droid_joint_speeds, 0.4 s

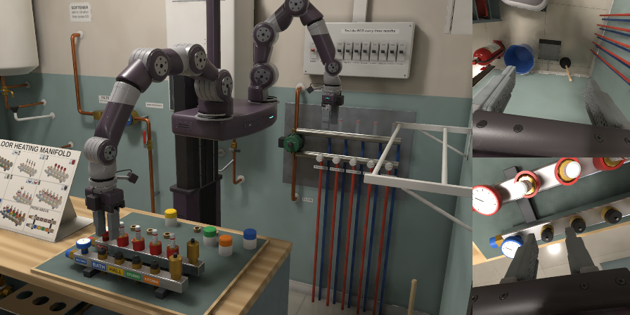R joints 94 56 24 64 0 35 -2, 30 -672 993, 0 -1 -100, 100 -3 0, 39. L joints 15 1 34 119 0 26 -15, 322 256 1154, 0 0 -100, 0 100 0, 94. Torso joints 913. Base. Camera 847 -1416 1505, -48 83 -28, 87 50 0

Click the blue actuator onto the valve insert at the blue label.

[-0.34, -0.68, 0.40, 0.78, -0.02, -0.49, -0.23, 0.50, -0.01, -0.01, 0.00, 0.01, 0.00, 0.00, 0.01, 0.00, 0.000, 0.000, 0.000, 0.000]
